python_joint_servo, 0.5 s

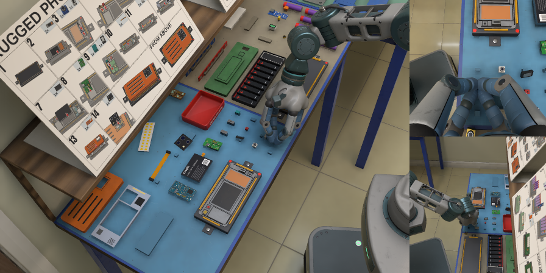R joints 114 -81 27 101 -46 47 73, 396 -191 31, 20 46 -87, 40 -85 -36, 3, tips 0 -10 158, 10 0 158, 0 12 158, -11 0 158. Torso joints 483. Base. Camera 434 551 1061, 12 -58 -81, -99 -10 -8
arm.servo_j([1.984, -1.418, 0.467, 1.763, -0.811, 0.821, 1.270])
arm.gripper.move(0.003)
arm.move_thumb(0.000, -0.010, 0.158)
arm.move_index(0.010, 0.000, 0.158)
arm.move_middle(0.000, 0.012, 0.158)
arm.move_ring(-0.011, 0.000, 0.158)
torso.move(0.483)
base.move(0.000, 0.000, 0.000)

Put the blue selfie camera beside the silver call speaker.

arm.servo_j([1.977, -1.400, 0.454, 1.755, -0.832, 0.840, 1.286])
arm.gripper.move(0.000)
arm.move_thumb(0.000, -0.003, 0.154)
arm.move_index(-0.001, 0.000, 0.153)
arm.move_middle(0.000, 0.001, 0.152)
arm.move_ring(0.000, 0.000, 0.152)
